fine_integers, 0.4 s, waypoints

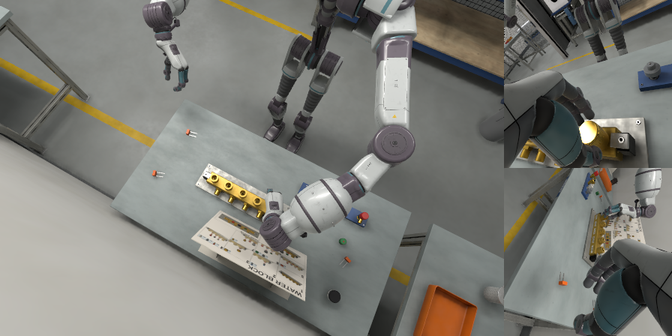R 524 -398 204, 49 -9 -86, 18 98 0, 48, tips 22 24 153, 30 92 155, 6 92 154. L 720 247 102, 1 -3 -100, 81 58 -1, 46, tips 21 -25 154, 33 -91 155, 9 -91 155. Camera 925 260 1219, -26 -15 -95, -56 83 2
52380,-39840,20413,2291,26062,-671,4773,2151,2402,15323,2972,9222,15479,596,9207,15444,72010,24675,10204,14229,27768,-290,4605,2114,-2464,15358,3321,-9114,15499,875,-9104,15478

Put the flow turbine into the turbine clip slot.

52293,-39939,20431,2293,26060,-672,4777,2159,2369,15327,2969,9201,15495,590,9267,15454,71351,25216,12509,14183,27787,-286,4550,2109,-2419,15283,3310,-9104,15421,870,-9151,15473
